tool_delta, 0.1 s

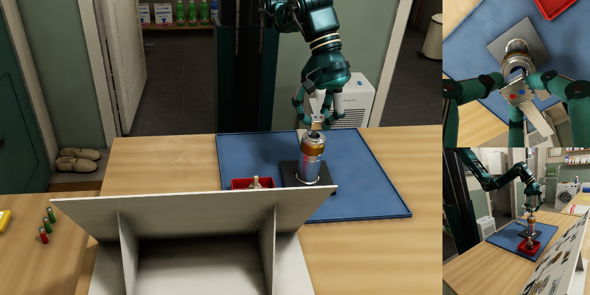R 213 473 763, 0 100 1, -45 -1 89, 33, tips 0 -25 152, 20 12 152, -22 13 152. Base. Camera 1546, 0 58 81, 100 0 0

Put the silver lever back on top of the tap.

R500501501500500499485t500507498i491494496m511494496
